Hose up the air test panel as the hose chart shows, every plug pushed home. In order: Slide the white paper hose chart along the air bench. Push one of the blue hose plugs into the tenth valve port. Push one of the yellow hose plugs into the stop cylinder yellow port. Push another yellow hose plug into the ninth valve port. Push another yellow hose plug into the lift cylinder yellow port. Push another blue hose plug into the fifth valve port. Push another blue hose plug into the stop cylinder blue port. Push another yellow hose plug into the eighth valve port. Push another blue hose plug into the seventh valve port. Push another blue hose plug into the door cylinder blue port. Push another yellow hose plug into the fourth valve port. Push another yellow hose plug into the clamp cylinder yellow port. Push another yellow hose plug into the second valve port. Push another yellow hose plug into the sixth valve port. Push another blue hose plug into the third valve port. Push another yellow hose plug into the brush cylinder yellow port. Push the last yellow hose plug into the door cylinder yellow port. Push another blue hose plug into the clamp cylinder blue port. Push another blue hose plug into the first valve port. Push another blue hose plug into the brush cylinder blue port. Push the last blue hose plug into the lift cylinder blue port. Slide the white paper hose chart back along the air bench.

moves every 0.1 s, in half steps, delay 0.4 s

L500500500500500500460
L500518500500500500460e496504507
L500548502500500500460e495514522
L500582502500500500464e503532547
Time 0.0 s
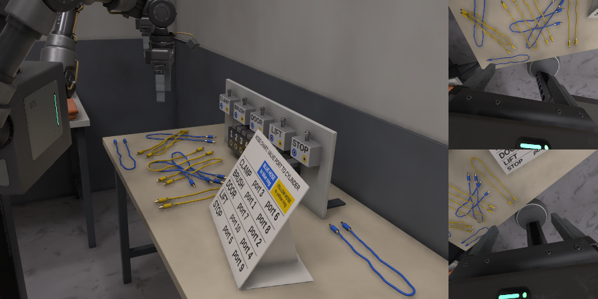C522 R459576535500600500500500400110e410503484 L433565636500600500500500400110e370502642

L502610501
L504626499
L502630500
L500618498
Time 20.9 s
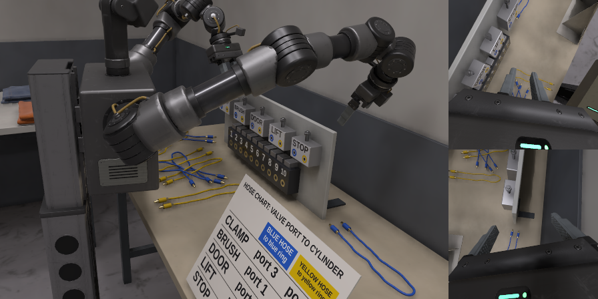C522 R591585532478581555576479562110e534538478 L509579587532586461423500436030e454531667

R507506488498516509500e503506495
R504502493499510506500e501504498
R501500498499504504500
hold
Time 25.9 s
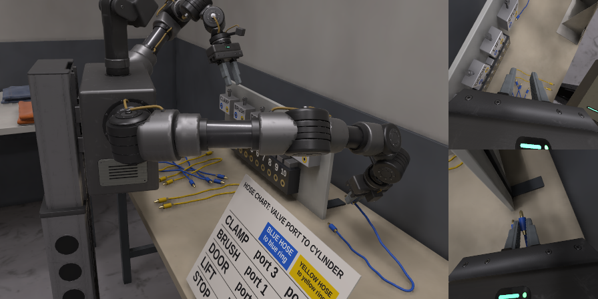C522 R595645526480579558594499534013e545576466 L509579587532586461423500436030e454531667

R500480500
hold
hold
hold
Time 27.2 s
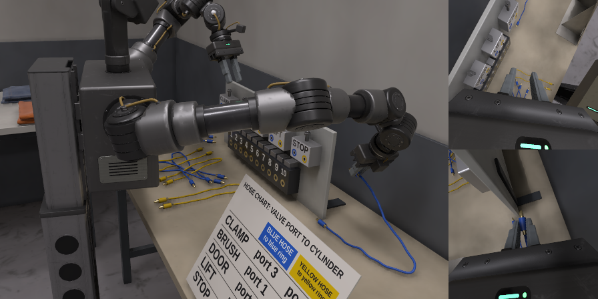C522 R596625525479579558594500534013e543560465 L509575587532586461423500436030e454528667

R500460500e500460500 L500460500e500460500
R500462500e500462500 L500462500e500462500
R500464498e500464500 L500464500e500462500
R500462500e500462500 L498462500e500462500
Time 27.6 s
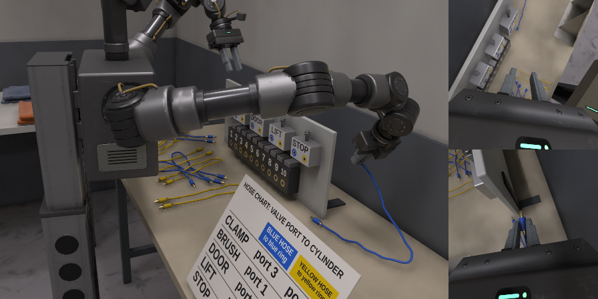C522 R595615525480579558594500534013e543550465 L509566587532586461423500436030e454519667

R500462500e500462500 L498460500e500462500
R498462500e500462500 L500462498e500462500
R498464500e500464500 L500464498e502462500
R500460500e500460500 L500460500e500460500
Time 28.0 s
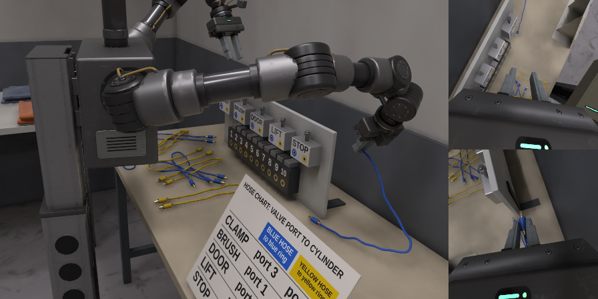C522 R595607525480579558594500534013e543542466 L509557587532586461423500436030e454510667

R500460500e500460500 L500460500e500460500
R500460500e500462500 L500462500e500462500
R500462500e500462500 L498462500e500462500
R500462500e500462500 L498462500e500462502
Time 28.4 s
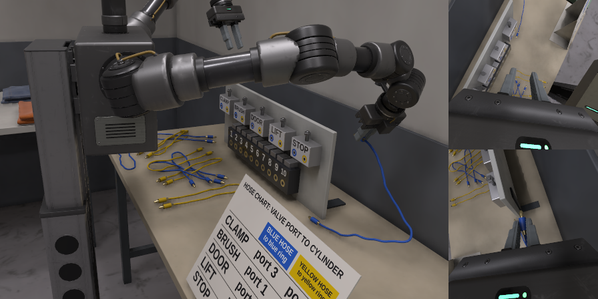C522 R595598526480579558594500534013e543533466 L508549587532586461423500436030e454502666

R500460500e500460500 L500460500e500460500
R500462498e500462500 L500462500e500460500
R498460499e500462500 L500462500e500460500
R500460500e500460500 L500460500e500460500
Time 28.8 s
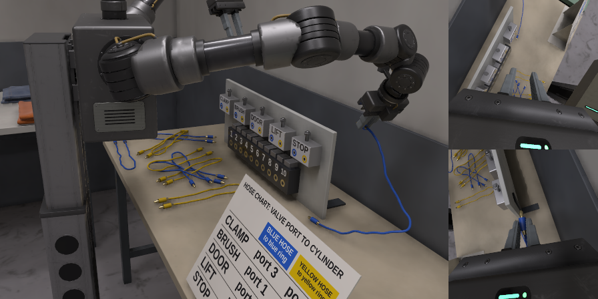C522 R595590525480579558594500534013e543525466 L509540587532586461423500436030e454493667

R500458500e500458502 L500458500e500460500
R498460500e500460500 L498460500e500460500
R500458500e500458500 L498458500e500460500
R500460500e500460500 L500460500e500460500
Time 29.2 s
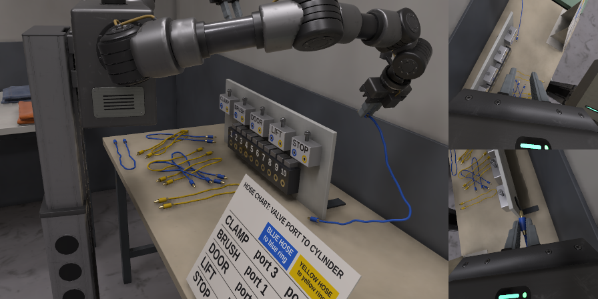C522 R595581525480579558594500534013e543516465 L509532587532586461423500436030e454484667

R500460500e500460500 L500460500e502460500
R500462500e500462500 L500462498e502460500
R500464500e500464500 L500466498e500462502
R500472500e502468500 L500472500e502466501
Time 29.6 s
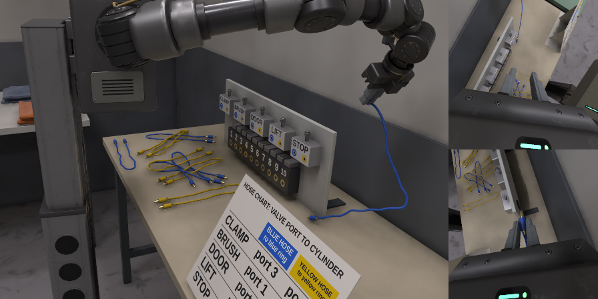C522 R595572525479579558594500534013e543507466 L508522587532586461423500436030e454475667

R500482500e502478500 L500482502e502478501
R500490500 L500490500
hold
R500498500 L500498500
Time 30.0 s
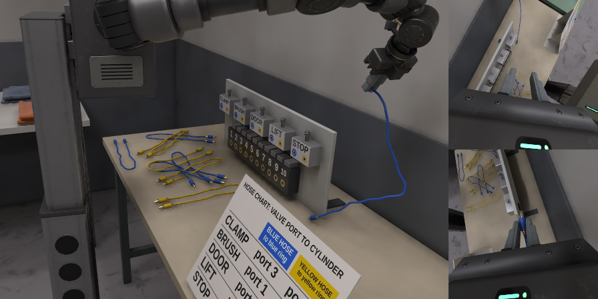C522 R595564525480579558594500534013e543499466 L509514587532586461423500436030e454467667

hold
hold
hold
R491510504500504500500
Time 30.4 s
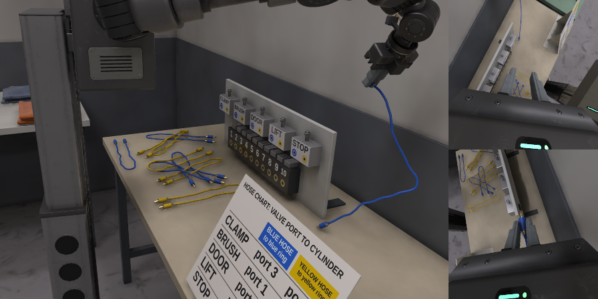C522 R595561525480579558594500534013e543496465 L509512587532586461423500436030e454464667

R478526510500510502500
R464544513500516502500
R452558514500522500500
R443570510500528500500
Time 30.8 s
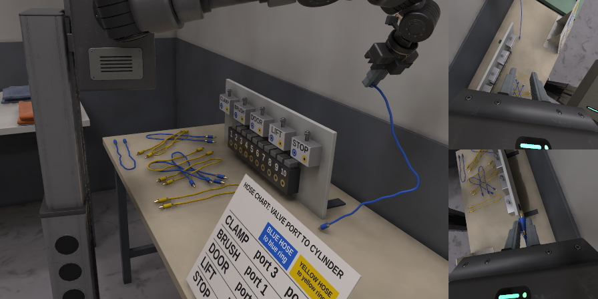C522 R595561525479579558594500534013e543496465 L509512587532586461423500436030e454464667

R438580501502534500500e482564410
R445588479502536500500
R453592452502538500500
R467592426500536500500
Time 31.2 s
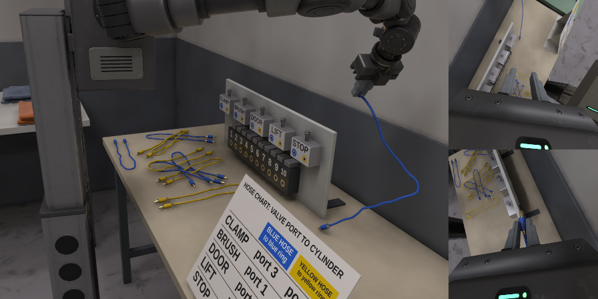C522 R588571528486579559597500523013e543503453 L509512587532586461423500436030e454464667

R478588411500534500500
R474590412500536502500e450548422
R464592429500540502500e454546437
R448590472500540500500
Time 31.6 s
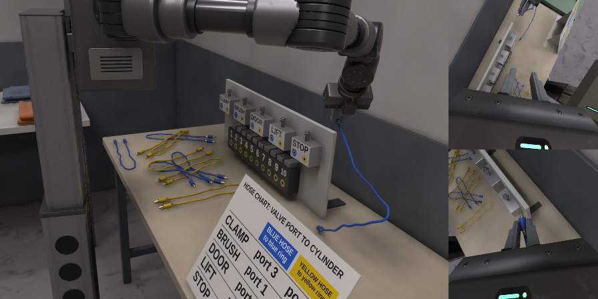C522 R577590524503579561600500496013e538517433 L509512587532586461423500436030e454464667

R434584518500540498500
R429568555500536498500
R428558575500532500500
R430552585500528500500e523566575
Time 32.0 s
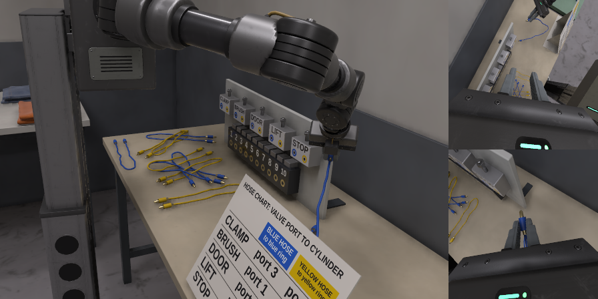C522 R570610506519579558595501468013e528528417 L509512586532586461423500436030e454464667

R431550589500526500500
R432546591500526500500
R434546592500526500500
R440548599500528500500e496582625
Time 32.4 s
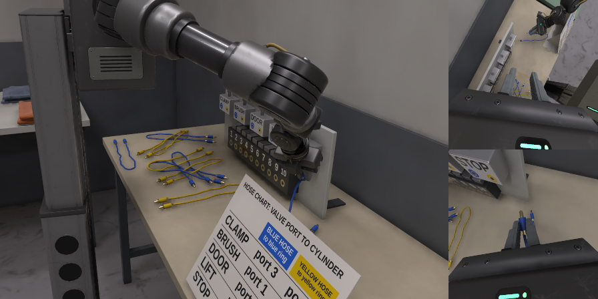C522 R556625515535579551582500443013e527543422 L508512587532586461423500436030e454464667

R449550603500528500500e483580632
R470558604498530499500e466578630
R491564597498532499500e457568624
R515558577500528500500
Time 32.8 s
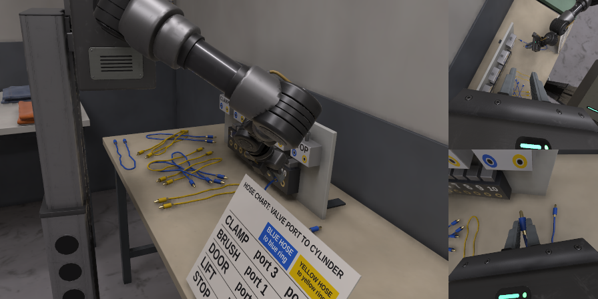C522 R541636535544579543569501428013e529560443 L509512587532586461423500436030e454464667

R534546553502520500500
R541532531500510500500
R537520518500504500500
R522510507
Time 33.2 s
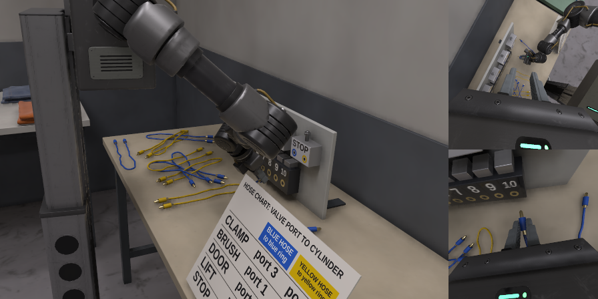C522 R534649557553579531551500414013e523577471 L509512587532586461423500436030e454464667

hold
hold
hold
hold
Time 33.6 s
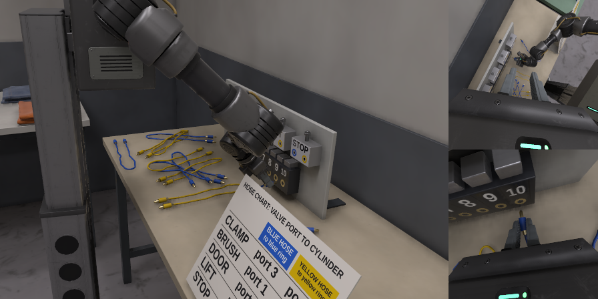C522 R541657566556579526542500409013e519580483 L509512587532586461423500436030e454464667

hold
hold
hold
hold
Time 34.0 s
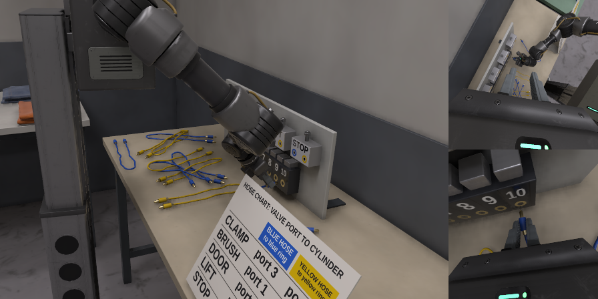C522 R542657566556579526542500409013e519580483 L508512587532586461423500436030e454464667

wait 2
R504500501500500502500
R509500502499500504500
R511502501497500505500
R509502504497500505500
R507500502497500505500
R507500502
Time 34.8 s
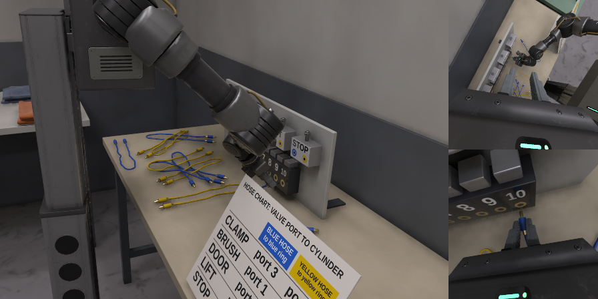C522 R543657567555579526542501409013e519580483 L508512587532586461423500436030e454464667

R509500504
R511500503
R511500503
R511498503
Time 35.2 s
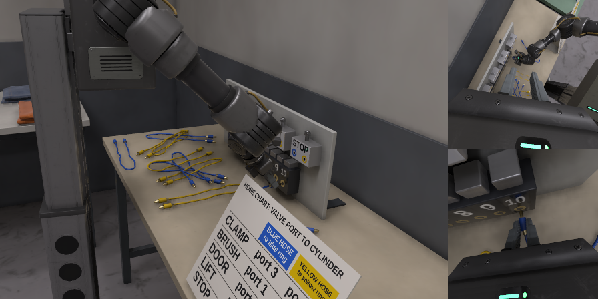C522 R545658567552582524542500409013e519581484 L509512587532586461423500436030e454464667

R516500504
R516500506
R516500504
R516498504
